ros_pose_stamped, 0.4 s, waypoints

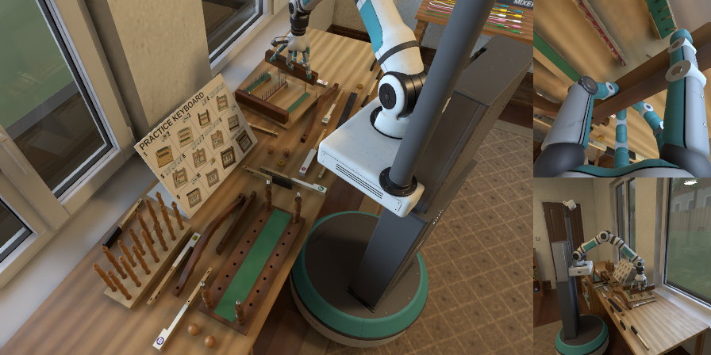R 652 -231 126, 3 -1 -100, 15 -99 1, 25, tips 0 -23 145, 96 -31 142, 12 15 145, -13 15 146, -89 -29 145. Base. Camera -210 812 1017, 44 -45 -77, -71 -70 0
pose: {position: {x: 0.6516, y: -0.2309, z: 0.1256}, orientation: {x: 0.997, y: 0.077, z: 0.015, w: 0.004}}
gripper: {position: 0.0249}
thumb: {thumb_x: 0.0000, thumb_y: -0.0228, thumb_z: 0.1454}
index: {index_x: 0.0962, index_y: -0.0310, index_z: 0.1423}
middle: {middle_x: 0.0124, middle_y: 0.0147, middle_z: 0.1451}
ring: {ring_x: -0.0127, ring_y: 0.0145, ring_z: 0.1459}
little: {little_x: -0.0886, little_y: -0.0290, little_z: 0.1455}
base: {forward: 0.0000, left: 0.0000, turn_left: 0.000}

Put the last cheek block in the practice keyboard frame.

pose: {position: {x: 0.6487, y: -0.2332, z: 0.1254}, orientation: {x: 0.997, y: 0.077, z: 0.014, w: 0.004}}
gripper: {position: 0.0098}
thumb: {thumb_x: 0.0000, thumb_y: 0.0048, thumb_z: 0.1273}
index: {index_x: 0.0961, index_y: -0.0310, index_z: 0.1424}
middle: {middle_x: 0.0184, middle_y: -0.0043, middle_z: 0.1381}
ring: {ring_x: -0.0168, ring_y: -0.0071, ring_z: 0.1362}
little: {little_x: -0.0885, little_y: -0.0290, little_z: 0.1455}
